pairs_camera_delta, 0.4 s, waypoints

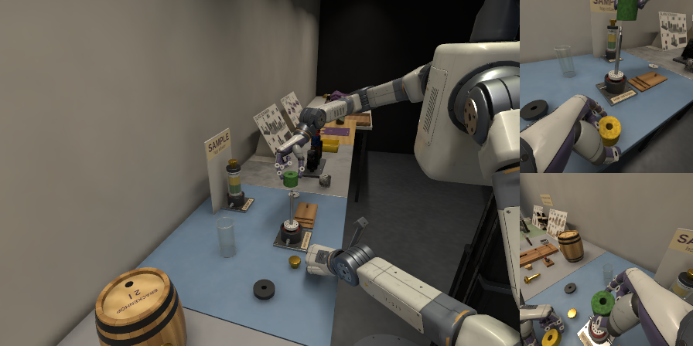R 98 6 862, 9 97 -21, -99 8 -8, 27, tips 15 18 124, 15 75 125, 6 45 62, -10 43 56, -22 41 51. L 195 261 792, 35 50 80, 85 20 -49, 40, tips 15 -9 125, 15 -84 125, 6 -44 74, -10 -40 67, -21 -39 60. Base. Camera 608, -4 -91 -42

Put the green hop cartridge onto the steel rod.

R: position x=+3 y=+13 z=-21 rotation rx=+0.0 ry=-0.2 rz=-0.1 grip=-15 thumb thumb_x=+1 thumb_y=+11 thumb_z=-2 index index_x=+1 index_y=-12 index_z=-2 middle middle_x=+0 middle_y=+0 middle_z=+0 ring ring_x=+0 ring_y=-1 ring_z=+0 little little_x=+1 little_y=-1 little_z=+1 | L: grip=-1 thumb thumb_x=+0 thumb_y=+0 thumb_z=+0 index index_x=+0 index_y=-1 index_z=+0 middle middle_x=+0 middle_y=+1 middle_z=+0 ring ring_x=+0 ring_y=+0 ring_z=+0 little little_x=+1 little_y=+0 little_z=+0 | base forward=+0 left=+0 turn_left=+0.0
